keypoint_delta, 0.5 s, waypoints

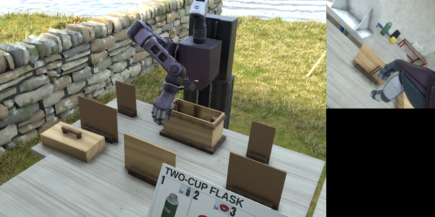R 14 683 1110, 0 100 1, -55 1 -83, 35, tips 13 15 104, 18 63 105, 3 63 105, -10 64 102, -23 65 92. Base. Camera 893, 0 49 87, 100 -1 0

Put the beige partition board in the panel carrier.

R429509384501501502496500494t500500500i500501500m500500500r500500500l500501500 B500500500
